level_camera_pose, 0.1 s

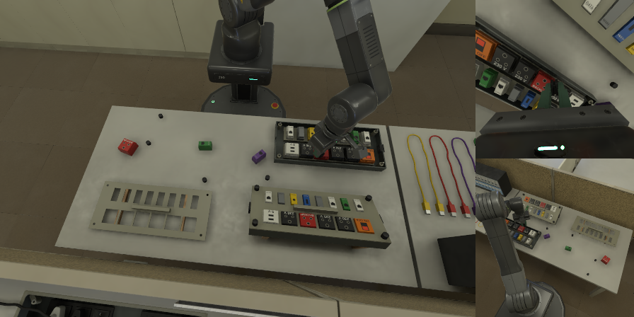R 242 634 312, 1 100 0, -83 0 -56, 13. Base. Camera 1430, -2 91 42, 100 2 0
R561659328501600500417500444013 B500500500

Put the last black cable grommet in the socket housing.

R546658337501600500404500473000
